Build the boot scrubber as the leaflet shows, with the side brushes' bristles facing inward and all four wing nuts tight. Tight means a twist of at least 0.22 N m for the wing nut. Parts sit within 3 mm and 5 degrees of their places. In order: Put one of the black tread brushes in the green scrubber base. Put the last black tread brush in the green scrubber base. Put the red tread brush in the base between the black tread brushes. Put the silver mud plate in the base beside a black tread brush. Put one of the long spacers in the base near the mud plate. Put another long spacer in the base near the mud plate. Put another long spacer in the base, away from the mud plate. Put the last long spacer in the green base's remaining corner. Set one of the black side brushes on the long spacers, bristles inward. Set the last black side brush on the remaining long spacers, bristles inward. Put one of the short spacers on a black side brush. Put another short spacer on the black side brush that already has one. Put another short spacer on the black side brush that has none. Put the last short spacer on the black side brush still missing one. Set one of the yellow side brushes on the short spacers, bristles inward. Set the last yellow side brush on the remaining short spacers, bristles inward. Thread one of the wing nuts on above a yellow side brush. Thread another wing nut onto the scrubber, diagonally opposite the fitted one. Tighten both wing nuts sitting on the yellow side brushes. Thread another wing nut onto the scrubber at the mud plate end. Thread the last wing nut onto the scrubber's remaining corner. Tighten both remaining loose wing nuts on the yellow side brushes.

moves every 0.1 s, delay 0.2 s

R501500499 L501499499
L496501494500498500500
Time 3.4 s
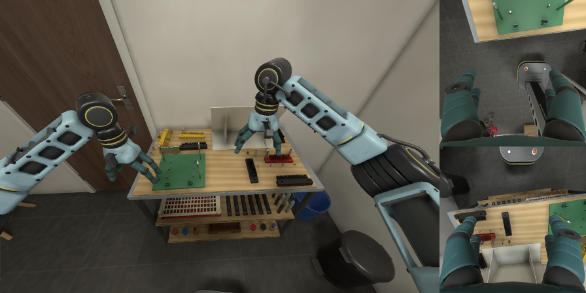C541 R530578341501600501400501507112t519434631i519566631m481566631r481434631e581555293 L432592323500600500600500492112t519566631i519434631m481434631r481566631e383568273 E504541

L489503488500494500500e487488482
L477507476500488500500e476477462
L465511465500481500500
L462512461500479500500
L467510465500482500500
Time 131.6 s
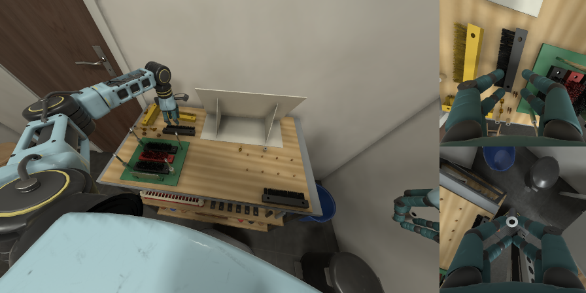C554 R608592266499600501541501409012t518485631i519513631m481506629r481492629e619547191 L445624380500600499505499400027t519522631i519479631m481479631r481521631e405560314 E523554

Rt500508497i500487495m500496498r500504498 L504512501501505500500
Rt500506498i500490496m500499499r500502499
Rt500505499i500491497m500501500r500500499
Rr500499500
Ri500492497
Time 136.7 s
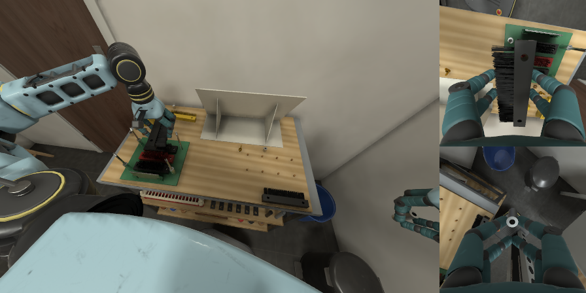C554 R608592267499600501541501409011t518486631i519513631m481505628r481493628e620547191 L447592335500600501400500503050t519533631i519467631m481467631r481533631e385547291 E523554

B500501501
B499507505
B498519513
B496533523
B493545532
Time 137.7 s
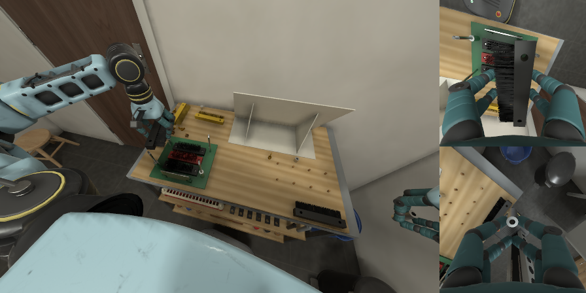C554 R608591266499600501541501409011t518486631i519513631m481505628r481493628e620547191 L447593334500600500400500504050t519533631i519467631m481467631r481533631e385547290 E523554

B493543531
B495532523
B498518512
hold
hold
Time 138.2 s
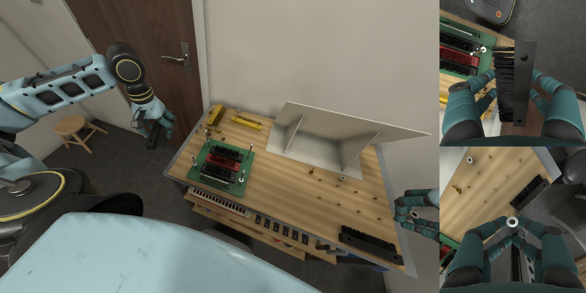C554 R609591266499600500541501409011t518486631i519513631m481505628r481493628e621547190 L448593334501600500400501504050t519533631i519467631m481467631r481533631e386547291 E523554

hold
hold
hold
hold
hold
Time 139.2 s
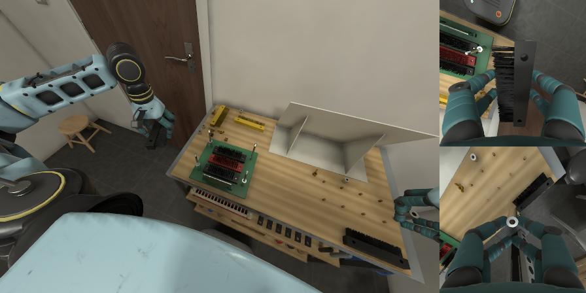C554 R608592267499600501541501409011t518486631i519513631m481505628r481493628e619547191 L447592334500600500400500504050t519533631i519467631m481467631r481533631e385547291 E523554

E395500
E391500
E407500
E440500
hold
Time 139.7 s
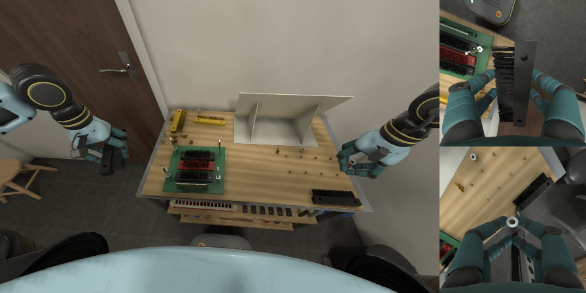C554 R587592306499600500573501431011t518486631i519513631m481505628r481493628e626547240 L412592307500600501406500465050t519533631i519467631m481467631r481533631e371547243 E501554

hold
hold
hold
hold
hold
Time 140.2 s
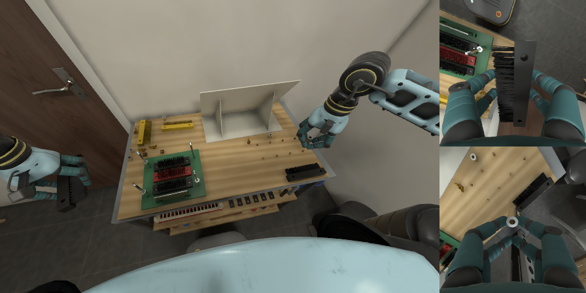C554 R570592322499600500585501448011t518486631i519513631m481505628r481493628e622547267 L399592288500600501415500447050t519533631i519467631m481467631r481533631e371547217 E489554

R489500500500498500500
R475500501500496500500
R451501503500493500500
R431501505500490500500
R416502506500488500500
R409502505500487501500e451503575
R406501505500486501500
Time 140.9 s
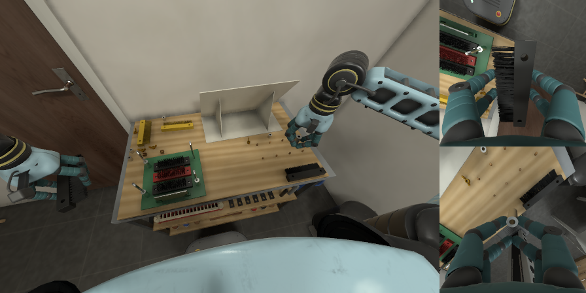C554 R558592324499600500588501453011t518486631i519513631m481505628r481493628e618548277 L399592288500600501415500447050t519533631i519467631m481467631r481533631e371547217 E489554

R406500505501486501500
R407501504501486501500
R407502503501486501500
R406503503501486501500
R405504504501486501500
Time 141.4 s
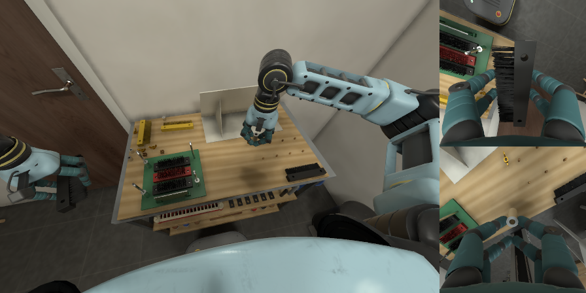C554 R524593326500600499595500469011t518486631i519513631m481505628r481493628e596549304 L399593287500600501415500447050t519533631i519467631m481467631r481533631e372547216 E489554

R405504505501486501500
R408504505501486501500
R417506505501488502500
R431508504501490502500
R453510503501493502500
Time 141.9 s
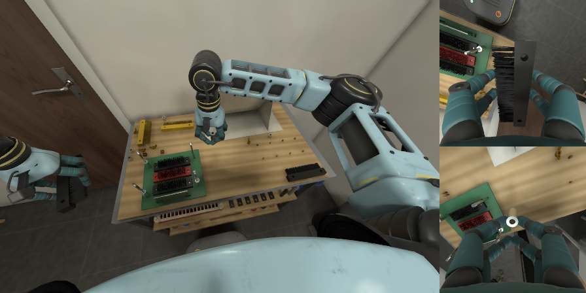C554 R488594328500600498599499487011t518486631i519513631m481505628r481493628e563549317 L399593287500600500415500447050t519533631i519467631m481467631r481533631e372547216 E489554

R474511502
R490509501
hold
hold
hold
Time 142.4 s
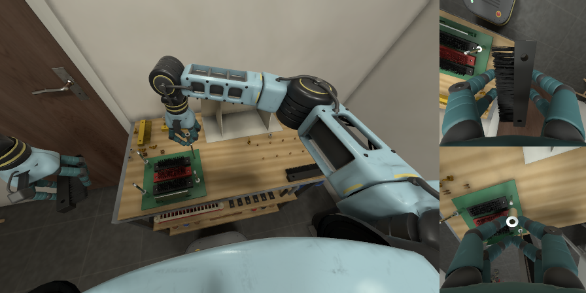C554 R469598329500600498600500497011t518486631i519513631m481505628r481493628e545550316 L399593287500600501415500447050t519533631i519467631m481467631r481533631e372547216 E489554

hold
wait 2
R501500500
R501500503
R501500505500500501500
R502500507
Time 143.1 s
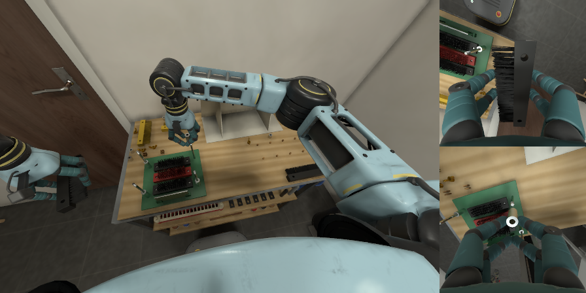C554 R469599330499600499600501497011t518486631i519513631m481505628r481493628e545550316 L399593287500600501415500447050t519533631i519467631m481467631r481533631e372547216 E489554

R502500507499500501500
R501500507499500501500
R501502505
R500504503 Lt500487498i500522495m500523494
R501506501
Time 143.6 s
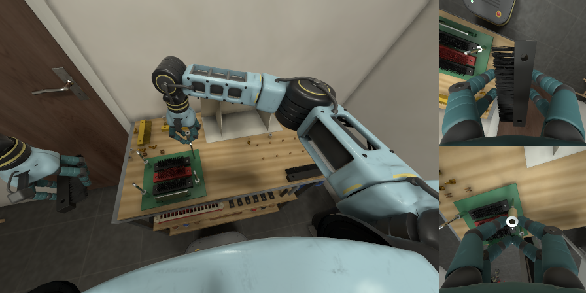C554 R469599333498600498600502497011t518486631i519513631m481505628r481493628e545551316 L399593287500600501415500447050t519533631i519467631m481467631r481533631e372547216 E489554

R501507500
R501507499
R502507498
R502506498
hold
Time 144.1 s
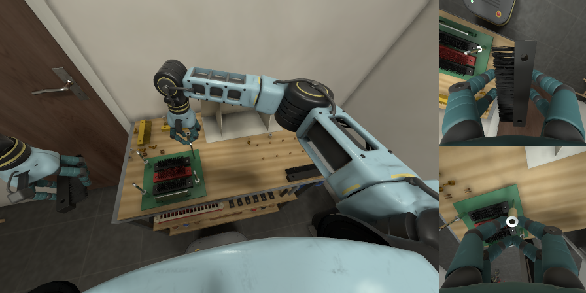C554 R469601333498600498600502497011t518486631i519513631m481505628r481493628e545552316 L399593287500600501415500447050t519533631i519467631m481467631r481533631e372547216 E489554

hold
hold
hold
R501508499
R501517499
R501531499
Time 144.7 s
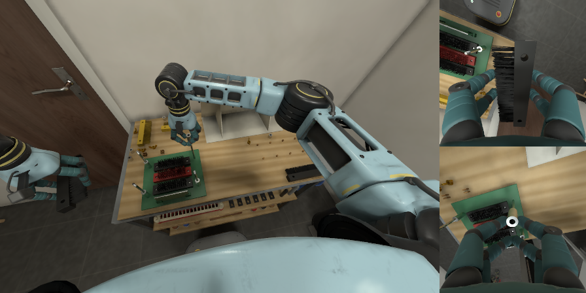C554 R469603333498600498600502497011t518486631i519513631m481505628r481493628e545552316 L399593287500600501415500447050t519533631i519467631m481467631r481533631e372547216 E489554

R502541500
R502548499
R502550499
R501549499
R501546499
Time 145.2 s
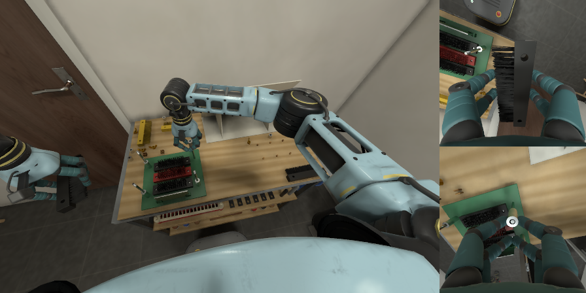C554 R469614333498600498600502497011t518486631i519513631m481505628r481493628e545558316 L399593287500600501415500447050t519533631i519467631m481467631r481533631e372547216 E489554

R501536500
R501524500
R501513500
hold
hold
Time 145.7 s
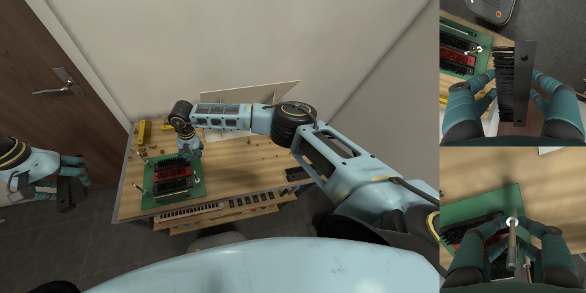C554 R469630333498600498600502497011t518486631i519514631m481505628r481493628e543565314 L399593287500600501415500447050t519533631i519467631m481467631r481533631e372547216 E489554

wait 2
Rt500506498i500490496m500497499r500503499
Rt500502500i500496499m500499500r500501500
R501499500t500499500i500501500m500501500r500499500
Rt500497500i500503500m500503500r500497500
Rt500495500i500505500m500505500r500495500
R501499499t500493499i500507499m500511501r500491501
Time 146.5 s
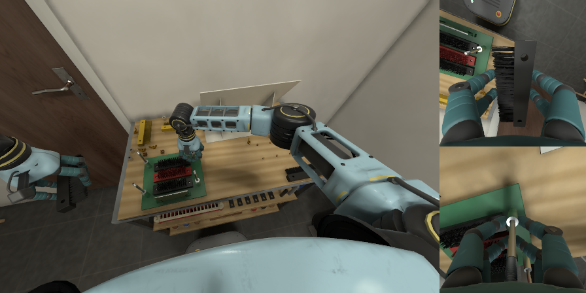C554 R469632333498600498600502497014t518485631i519515631m481506629r481492629e543565314 L399593287500600501415500447050t519533631i519467631m481467631r481533631e372547216 E489554

Rt500495500i500505500m500512502r500490502
Rt500498500m500510502r500492502
Rr500494501
Rm500504501r500497501
Rr500498501
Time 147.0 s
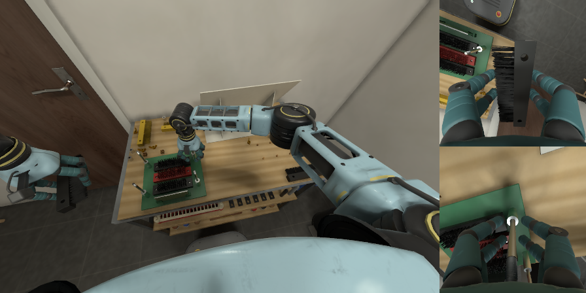C554 R469632333498600498600502497027t518478631i519521631m481519630r481481630e543565314 L399593287500600501415500447050t519533631i519467631m481467631r481533631e372547216 E489554

hold
R501497499
R501490499
R501479498
R502462499
R503445500 L503499500
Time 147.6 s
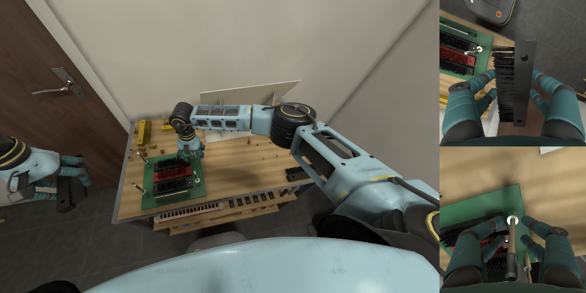C554 R469631333498600498600502497027t518479631i519521631m481521631r481479631e543565314 L399593287500600501415500447050t519533631i519467631m481467631r481533631e372547216 E489554

R503432500 L511502504500503500500
R506426500500501500500 L523505511500506500500
R516428498500504500500 L542511523501511499500
R531436496499509500500 L559516535501515499500
R553460494499515500500 L572520543501519498500
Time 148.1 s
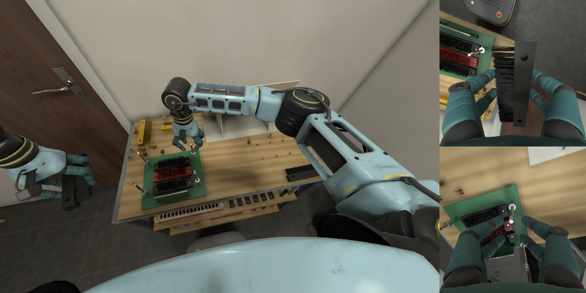C554 R470609334497600498600503496027t518479631i519521631m481521631r481479631e546556316 L403594289500600500414500450050t519533631i519467631m481467631r481533631e372548219 E489554

R572486493499521499500 L578521546501520498500
R584507493499525499500 L573521541501519498500e523524575
R590518492499527499500 L562520533501516499500
R592522491499528499500 L542518521502511499500
R593525491499528498500 L524515510
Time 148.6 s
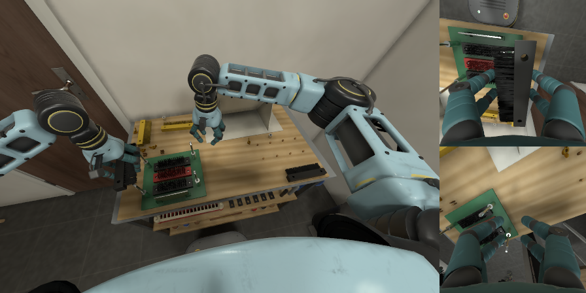C554 R491598332496600499596503474027t518479631i519521631m481521631r481479631e565551316 L428601305502600500404502471050t519533631i519467631m481467631r481533631e375557246 E489554

R594526491499528498500 L511510503
R594527490499528498500
R593527490499528499500
R593526491499528499500
R593525492499528499500
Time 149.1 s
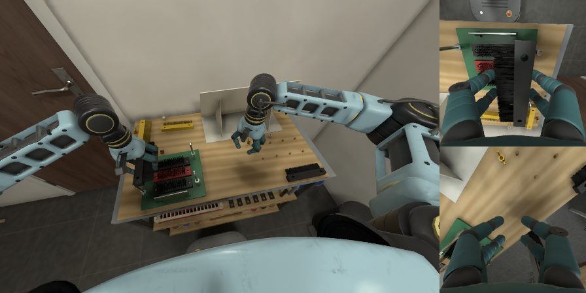C554 R526608329497600500581503441027t518479631i519521631m481521631r481479631e596555303 L436606309503600501402503478050t519533631i519467631m481467631r481533631e380561256 E489554

R594524492499528498500
R594525491499528498500
R594526489500528498500
R593526488500528498500
R591525488500527498500e516486447
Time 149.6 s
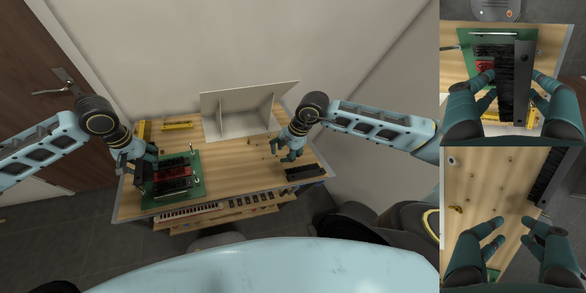C554 R561618327497600500554502416027t518479631i519521631m481521631r481479631e617553278 L436607309503600501402503478050t519533631i519467631m481467631r481533631e379561256 E489554

R580523490500524499500e510490459
R565522491500519499500e506495471
R542519494500513499500
R522516496
hold
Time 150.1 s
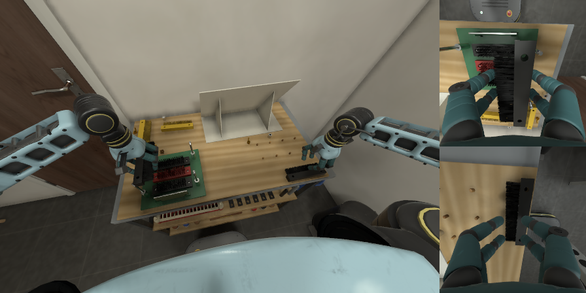C554 R592627324498600501525501403027t518479631i519521631m481521631r481479631e623547258 L436606309503600501402503478050t519533631i519467631m481467631r481533631e379561256 E489554

L499500499
hold
R500500498
hold
hold
hold
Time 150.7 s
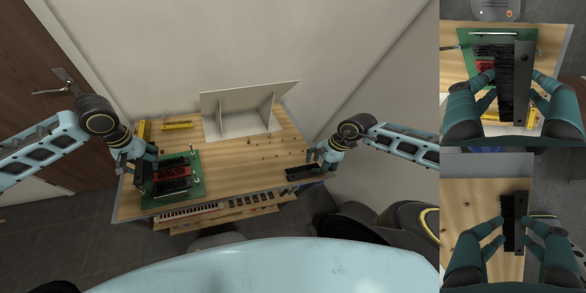C554 R596631323499600501520501402027t518479631i519521631m481521631r481479631e623548257 L436606309503600501402503478050t519533631i519467631m481467631r481533631e379561256 E489554

hold
R498499499
L498500499
hold
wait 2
L500499499
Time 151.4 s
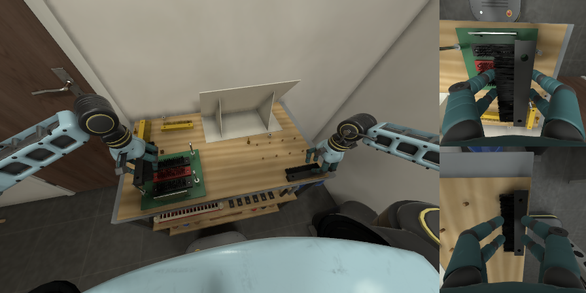C554 R596631323499600501520501402027t518479631i519521631m481521631r481479631e623548257 L435607309503600501402503478050t519533631i519467631m481467631r481533631e379561256 E489554

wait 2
L498499499
L496499498
L494500498500500501500
L493500497
L492500497
L492499497500500501500
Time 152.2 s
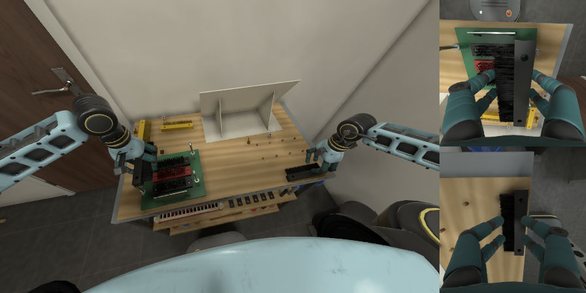C554 R596631323499600501520501402027t518479631i519521631m481521631r481479631e623548257 L435606309503600501402503478050t519533631i519467631m481467631r481533631e379561255 E489554

L492499497
L492499497
L492499497500500501500
L492500497
L492500497501500501500
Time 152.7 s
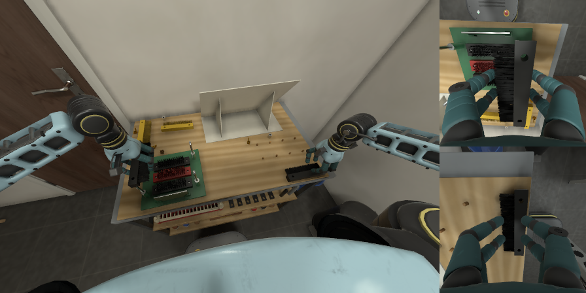C554 R596631323499600501520501402027t518479631i519521631m481521631r481479631e623548257 L432606309502600501402502478050t519533631i519467631m481467631r481533631e378560253 E489554

L493501497501500501500
L495502498
L496504498
L498506499
L499508499
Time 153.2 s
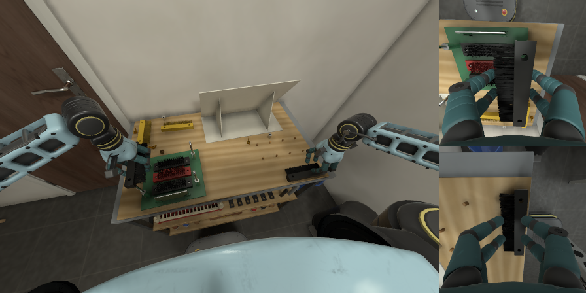C554 R596631323499600501520501402027t518479631i519521631m481521631r481479631e623548257 L429607308501600502402501478050t519533631i519467631m481467631r481533631e377560251 E489554

L500508499
L500507499
hold
L499499499
hold
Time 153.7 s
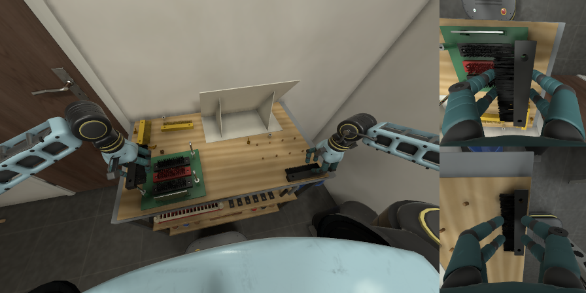C554 R596631323499600501520501402027t518479631i519521631m481521631r481479631e623548257 L429609308500600502402501478050t519533631i519467631m481467631r481533631e377561251 E489554

hold
hold
L500499499
hold
L500500499
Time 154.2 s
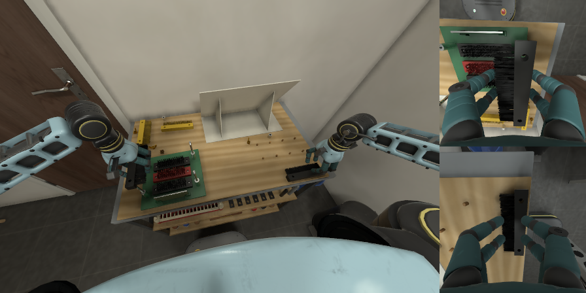C554 R596631323499600501520501402027t518479631i519521631m481521631r481479631e623548257 L429609308500600502402501478050t519533631i519467631m481467631r481533631e377561251 E489554

L500502499
L500504499
L500504499
hold
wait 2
L501500499
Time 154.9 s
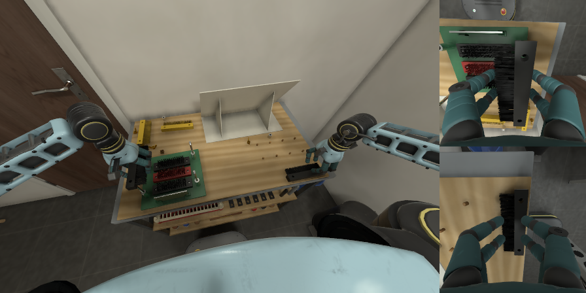C554 R596631323499600501520501402027t518479631i519521631m481521631r481479631e624548257 L429610308500600502402501478050t519533631i519467631m481467631r481534631e377561251 E489554

L501502500500500501500
L502504500500500502500
L502505500
L502506499500500502500
L501507499
L501507499
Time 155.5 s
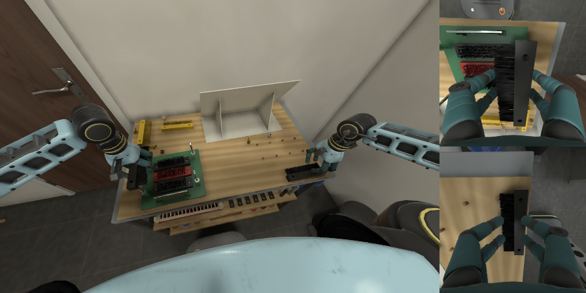C554 R596631323499600501520501402027t518479631i519521631m481521631r481479631e624548257 L429612308499600502402499478050t519534631i519467631m481467631r481534631e378562252 E489554

L501505499
L501503499
hold
hold
L501503498
L501504498
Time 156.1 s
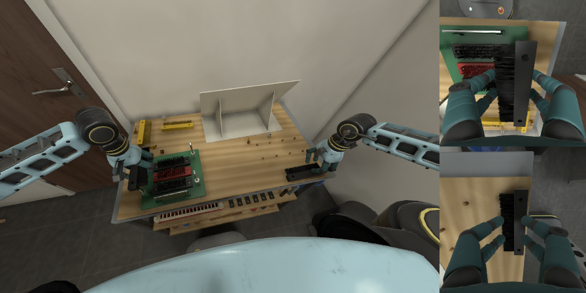C554 R596631323499600501520501402027t518479631i519521631m481521631r481479631e623548257 L429613308497600502402498478050t519534631i519467631m481467631r481534631e378562252 E489554

hold
L501505498
hold
L501505499
L501505500
hold
L500504500
hold
hold
L501505499
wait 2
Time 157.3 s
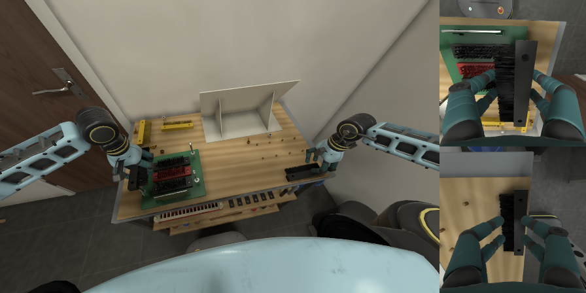C554 R596631324499600501520501402027t518479631i519521631m481521631r481479631e623548258 L429613308497600502402498478050t519534631i519468631m481468631r481534631e378563253 E489554

hold
L501507499
L501508499
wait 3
L500510499500500497500
L499513499500500496500
L498522499500500495500
L498532499
L498538500
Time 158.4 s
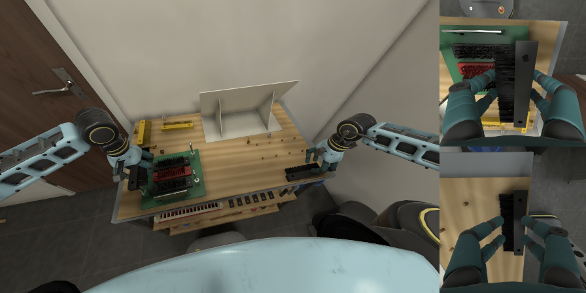C554 R596631324499600501520501402027t518479631i519521631m481521631r481479631e623548258 L428614309499600502402499478050t519534631i519468630m481468630r481534631e377563252 E489554

L499532499
L499526499
L499519499
L499511499
L500505499501500500500
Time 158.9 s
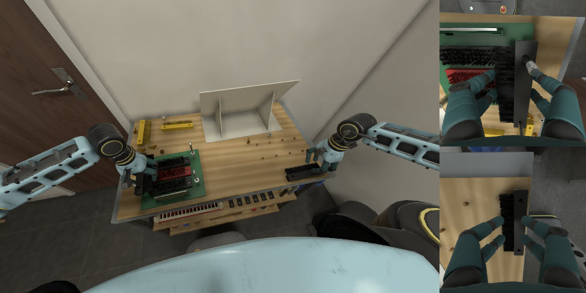C554 R596631323499600501520501402027t518479631i519521631m481521631r481479631e623548257 L428627308501600501402502478050t519535631i519468631m481468630r481535631e378566250 E489554

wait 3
Lt500489498i500516497m500516497r500482497
Lt500496499i500505499m500505499r500494499
Lt500501500i500499500m500499500r500501500
Lt500503500i500497500m500497500r500503500
Lt500505500i500495500m500496500r500505500
